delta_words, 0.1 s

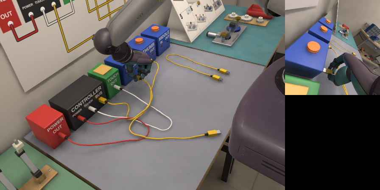R -59 546 761, -1 100 6, 74 -3 68, 9, tips 15 34 124, 24 57 126, 6 58 125, -10 43 56, -22 42 51. Base. Camera 1394, -5 64 77, 100 8 0

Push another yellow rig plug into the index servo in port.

R left 6 away 4 cw 1 tipright 1 close 9t501511497i498493498m500496499r499499500l501499501 B500500500
